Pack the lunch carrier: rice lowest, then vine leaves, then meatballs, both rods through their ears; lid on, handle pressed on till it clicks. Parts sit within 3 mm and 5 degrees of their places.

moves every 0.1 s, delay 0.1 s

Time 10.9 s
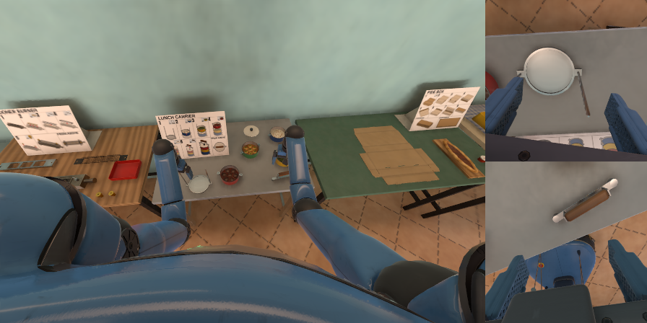C557 R555686368500600500599500486094e555638289 L422686350500600500401500514094e442650276

hold
L500499500
R501500499 L500499501501499499500
R503500498500499500500 L500498503501497499500
R505500498500498500500 L501496505501495498500
R508501497500497500500 L501495507502493497500
R509501496500496500500 L500494508503491496500
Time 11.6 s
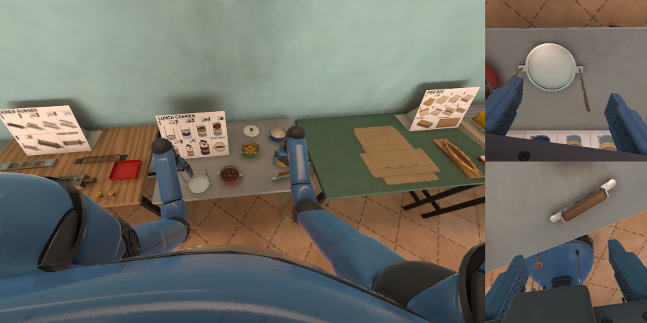C557 R557686367500600500599500489094e556639288 L422684352503600502400503507094e441650277

R511501494500495500500 L501493510503489495500
R513502493500495500500 L501493511502488495500
R515503493500494500500 L500494511502487494500
R517502493500493500500 L501494510502486493500
R519503491500492500500 L501493510502486493500
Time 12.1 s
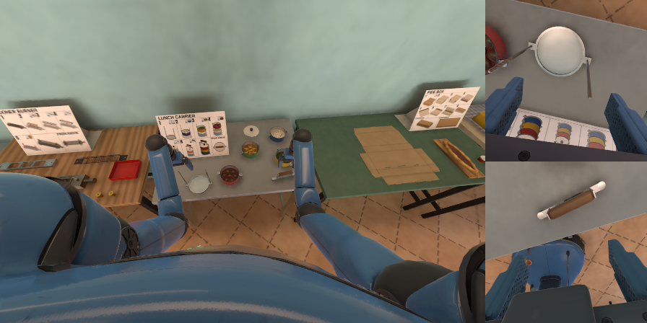C557 R564687364500600500600500500094e558641285 L422681358513599508402514483094e439649281

R521504490500491500500 L501494509501486493500
R522504490500491500500 L502494508500486492500
R523504490500491500500 L502494508500486492500
R524504489500490499500 L501495507500487492500
R524503489500490499500 L501496506499487492500
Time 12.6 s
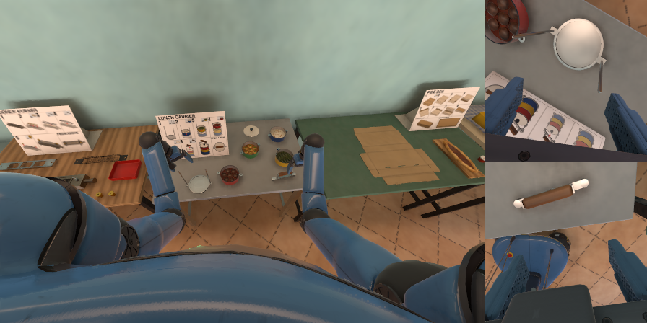C557 R577690358500600500598500518094e563643280 L423678362524596514413528459094e436648284

R524504489500490500500 L502496505498486491500
R524505488500490500500 L502496505498486491500
R524504489500490500500 L501496505498487491500
R524503490500490500500 L502497504497487491500
R524503490500490499500 L502497504497487491500
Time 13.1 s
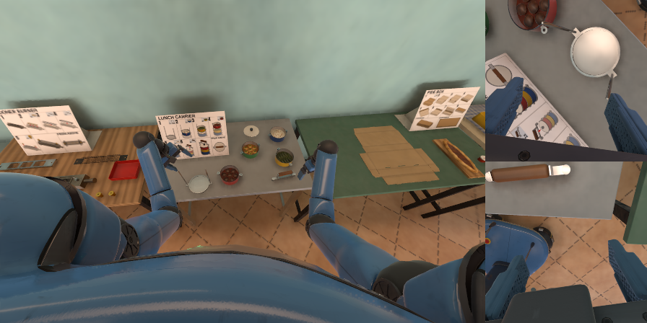C557 R589692353499600500594500535094e566644277 L424676365535592517430538439094e434647285

R524504489500491499500 L502497504496487491500
R524504489500491500500 L501497503496487491500
R524504489500490500500 L501497502496487490500
R524503489500490500500 L502497501495487490500
R524503488500490500500 L502497501494488490500
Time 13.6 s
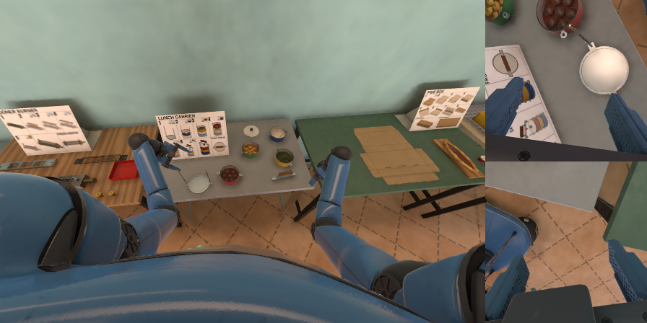C557 R603694346499600501585500553094e571645274 L425674367548586520458542419094e432646286

R524504489500490499500 L501498501494488490500
R524504489499490499500 L501498501494488490500
R524504489500490500500 L502498501493488490500
R524503489500490500500 L502497501493488490500
R524504488500491500500 L501497500493488489500
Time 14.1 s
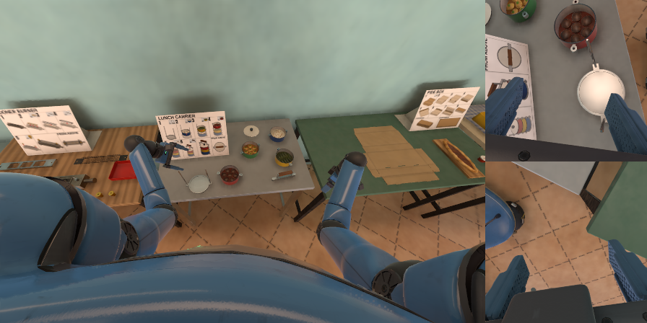C557 R615696341499600500574500567094e575645272 L426673367557579522483537409094e430645287

R524503489500491500500 L501498499493488489500
R523503489500490499500 L501498500492488489500
R523503489500490499500 L501498500492489489500
R524504489500490500500 L500498500492489489500
R524503489500490500500 L500498499491489488500
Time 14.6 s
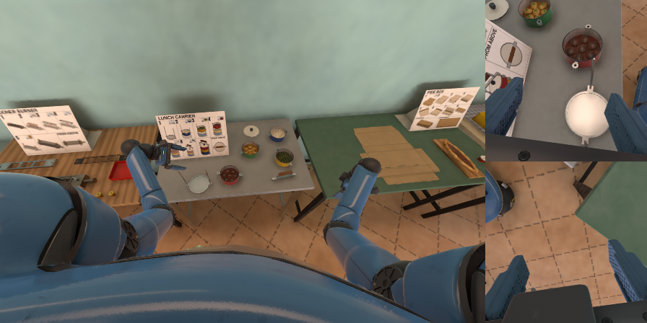C557 R630698334500600500558500581094e581643271 L426672368569568525514521403094e428645286

R523503489500490500500 L500497499491490488500
R523503490500491499500 L500497499491490489500
R521503491500492499500 L500497499490490489500
R519503491500492500500 L500497499490490488500
R517503492500493500500 L499497499490490488500
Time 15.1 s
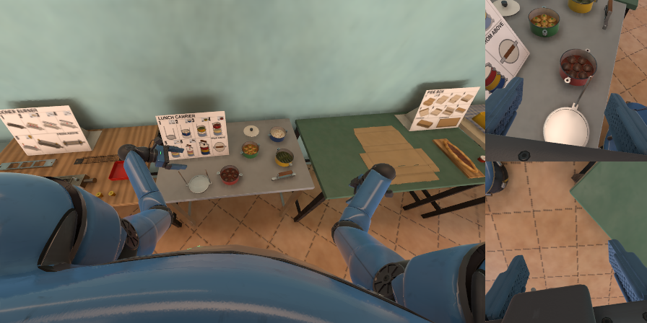C557 R641700329500600500545500589094e585642271 L426671367577558527533500406094e427645286

R515503493500494500500 L499497498490491488500
R513502494500495500500 L499497498491492489500
R511501495500495500500 L499497499492493490500
R509501496500496499500 L499498499493494492500
R507501496500497499500 L499498499495496494500
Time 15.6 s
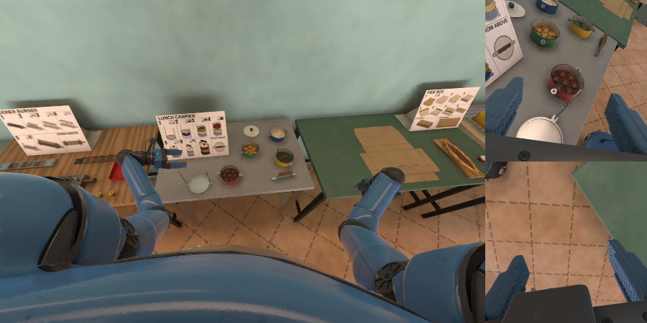C557 R649702326500600500534500594094e590640271 L426669367583545531546475415094e425645284

R505500497 L499498499496497495500
R503500499500499500500 L499499500498498497500
R502500500 L500500500499499499500
hold
hold
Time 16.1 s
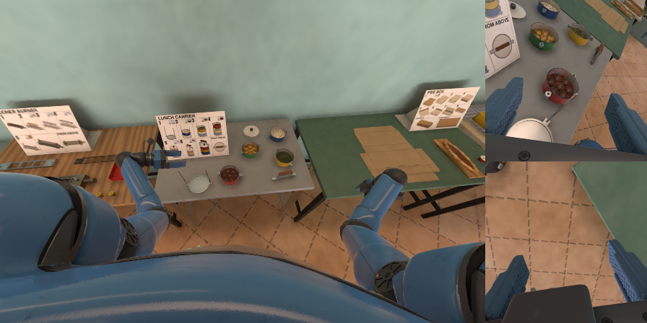C557 R650702325500600500532500595094e591639271 L426669366585543532547469418094e425645284

hold
B501499503
B505497510
B511495519
B516492528
B521489537
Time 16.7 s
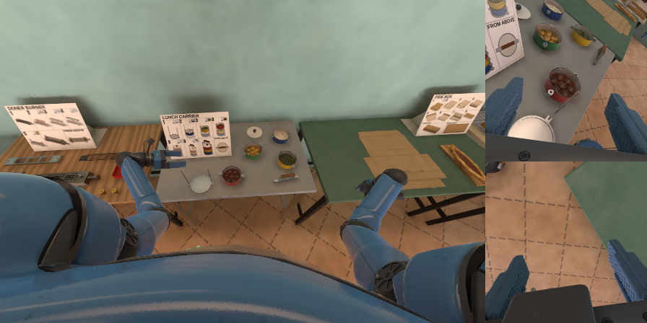C557 R651702326500600500532500595094e591639271 L426669367585542532547469418094e425645285

B525487545
B529486552
B532485557
B534484560
B535484563
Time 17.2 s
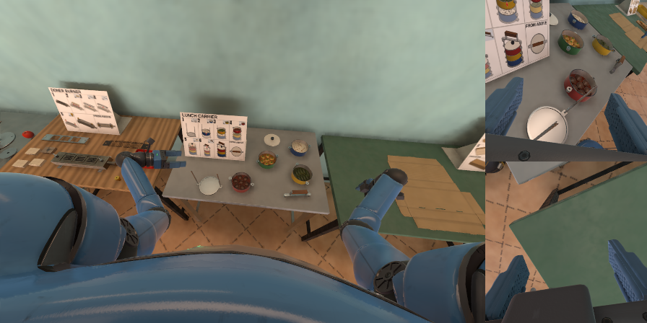C557 R650702325500600500532500595094e591639272 L426669366584543532547469418094e425645284

L499500501 B535484564
B535484564
B534484561
B532484558
B529486552
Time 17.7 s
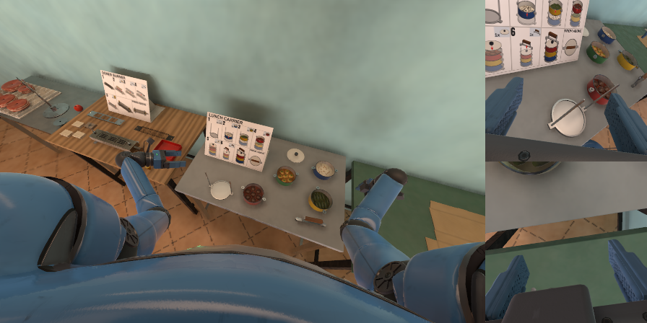C557 R650702325500600500532500595094e591639271 L425669366584543532547469418094e425645284

B526488546
B521489539
B517491531
B512494522
B506497512
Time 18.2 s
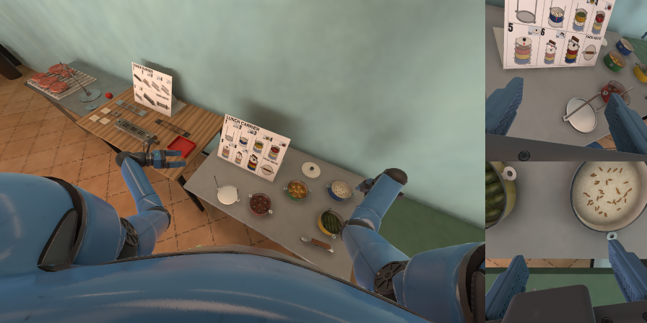C557 R650702325500600500532500595094e591639269 L425669366584543532547469418094e425645283

hold
hold
hold
hold
hold
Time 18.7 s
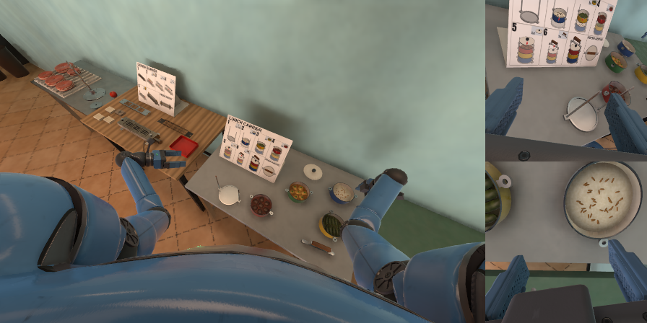C557 R650702325500600500532500595094e591639272 L426669367585543532547469418094e425645285

hold
R500501501500500500460
R498502500500500500460
R497503500500500500460
R496506501
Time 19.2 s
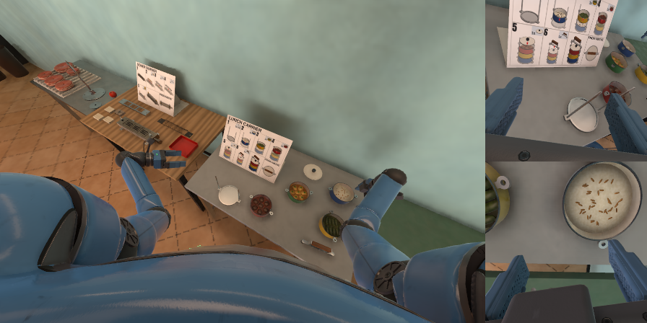C557 R650703325500600500532500595090e591640271 L426669366584543532547469418094e425645284

R495509503500500500460
R494511504500500500460
R493512504500500500469
R492512504
R492512504
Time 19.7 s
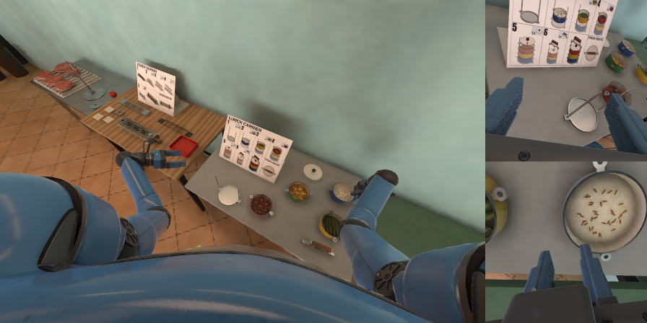C557 R646709327500600500532500595030e589640272 L426669366584543532547469418094e425645284

R493513504
R494514503
R495514502
R497514502
R498515501
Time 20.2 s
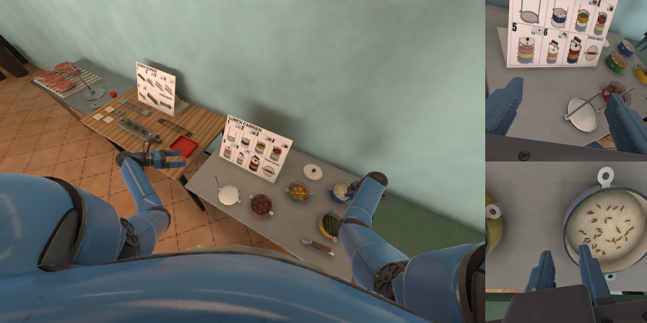C557 R643717329500600500532500595030e589639273 L426669366584543532547469418094e425645284

R499515500
R499514499
R500514500
R500514500
R500511500
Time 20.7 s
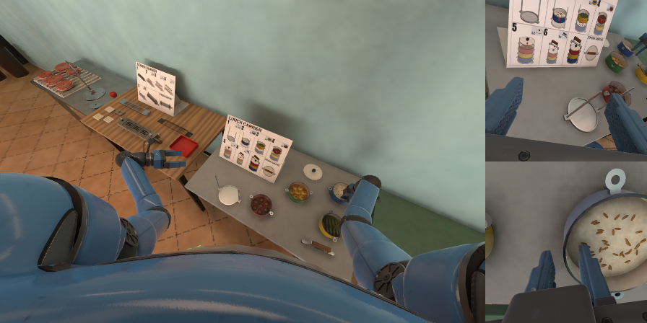C557 R643724329500600500532500595030e590638275 L426669366584543532547469418094e425645284

R500509500
R500506500
R500506499
hold
hold
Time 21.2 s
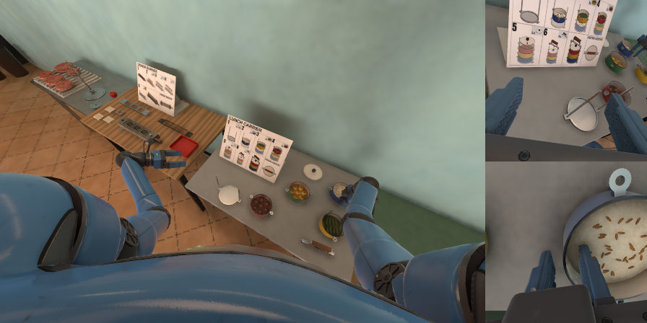C557 R644727330500600501532499595030e593636277 L426669367585542532547469418094e426645285

hold
R500504499499500501490
R500503499
R500501499
R500500499
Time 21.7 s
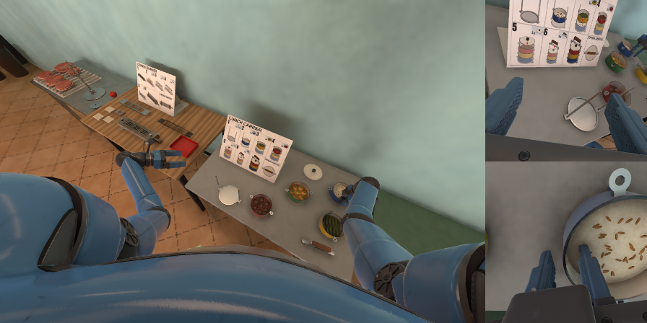C557 R643727329500600500532500595028e592637276 L426669366585543532547469418094e425645284

hold
hold
R500499499
hold
hold
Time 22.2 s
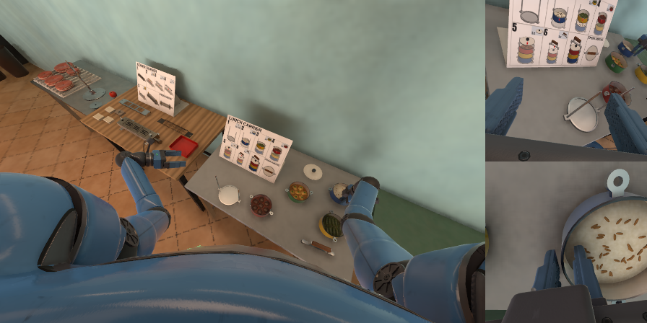C557 R643727329499600500532500595020e592637276 L426669366584543532547469418094e425645284

R500500500
hold
hold
R500500500500500500480
hold
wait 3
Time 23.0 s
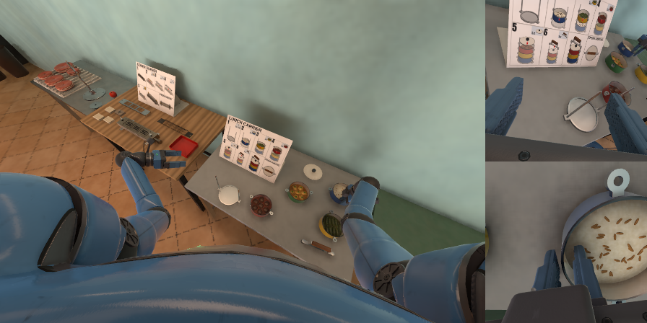C557 R643727329499600500532500595010e592637276 L426669366584543532547469418094e425645284

hold
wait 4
R500499500
R500497500
R500494500
R500491500
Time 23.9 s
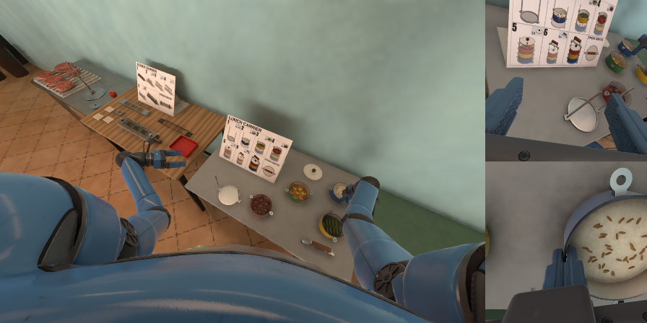C557 R643726329499600499532501595004e592637276 L425669366584543532547469418094e425645284

R500488500
R500484500
R500482500
R500481500
R499480500
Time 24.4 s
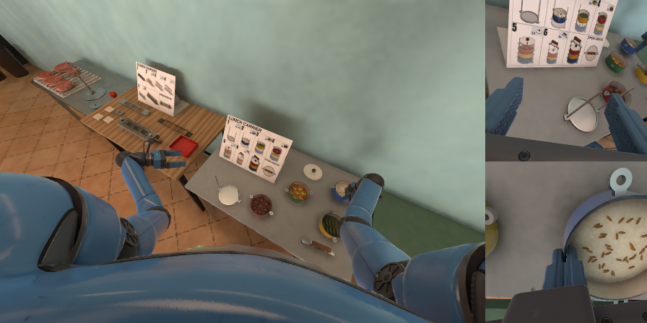C557 R643719329499600499532501595004e590639274 L426669366584543532547469418094e425645284

R497480500
R495481501
R493482501
R492482501
R492483500
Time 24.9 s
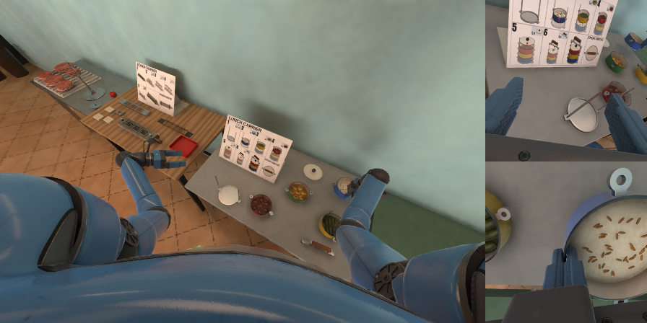C557 R640709329499600499532501595004e586641272 L425669366584543532547469418094e425645284

R493484500
R494487500
R495489501
R496491501
R498493501
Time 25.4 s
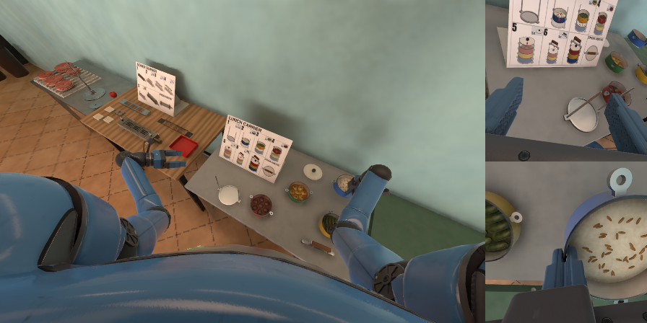C557 R637702329499600499532501595004e584643270 L425669366584543532547469418094e425645284

R499495500
hold
R499499500501500499500
R500499500
hold
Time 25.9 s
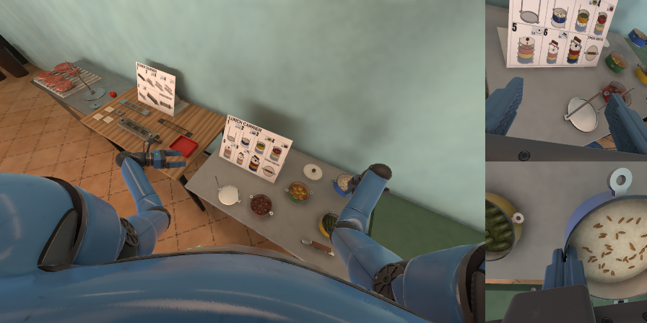C557 R636701330500600499532501595004e583643270 L425669366584543532547469418094e425645284

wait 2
R499498500
R497498500501501500500
R494498501
R492498501
R490497501
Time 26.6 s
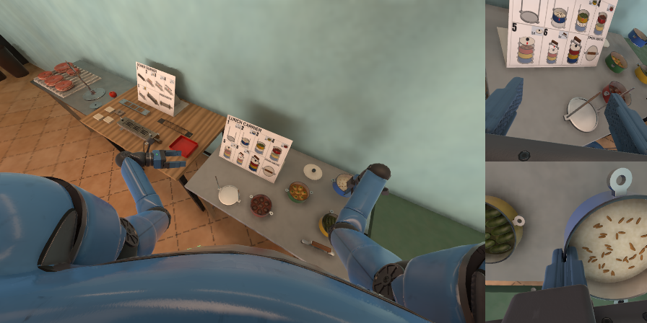C557 R635701330500600500533500594004e582643270 L425669366584543532547469418094e425645284

R487497501
R484497501501501500500
R482497502
R480497502500501500500
R477496503500501500500
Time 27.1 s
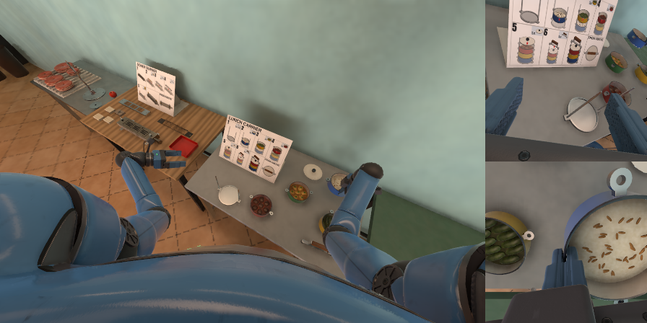C557 R626700331500600500534500594004e577646268 L425669366584543532547469418094e425645284

R473497503501502500500
R470496503
R468496503501501500500
R466495504500502500500
R462495504500502500500
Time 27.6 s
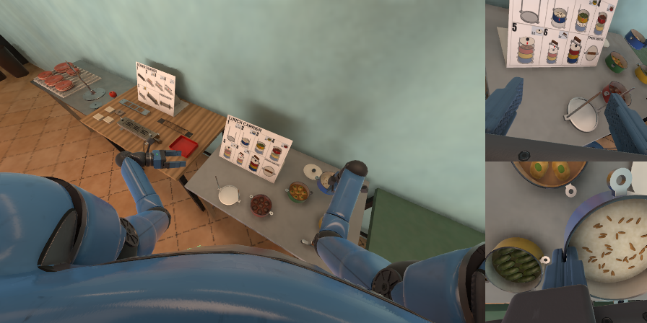C557 R611698333500600500537500593004e571648265 L426669366584543532547469418094e425645284

R460495504501502500500
R459496504501502500500
R458495505501502500500
R457495505500502501500
R457494504500502501500
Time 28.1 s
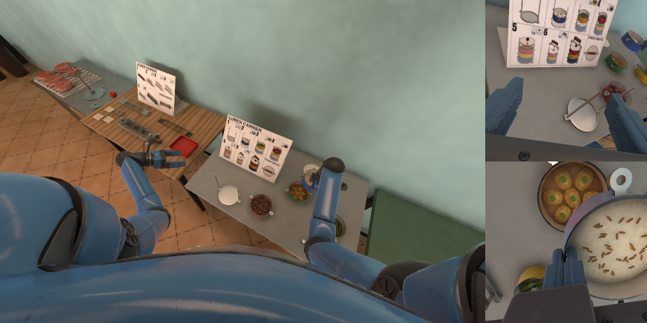C557 R589696335500600500541500591004e563650261 L426669366584543532547469418094e425645284

R458494505501502500500
R458495505501502500500
R458495505501503500500
R458494505
R457494505500502501500
